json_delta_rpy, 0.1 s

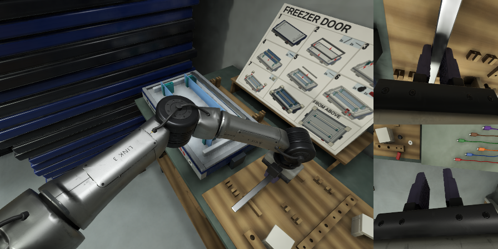R 303 -321 383, 39 0 -92, -1 -100 0, 25. L 617 32 62, 0 0 -100, -19 -98 0, 17. Base. Head 44 48. Camera 217 54 624, 48 46 -74, 69 -72 0

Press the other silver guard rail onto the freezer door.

{"left": {"position": {"x": 0.3, "y": 14.8, "z": 15.7}, "rotation": {"roll": 0.0, "pitch": -0.1, "yaw": 3.1}, "grip": 0.00}}
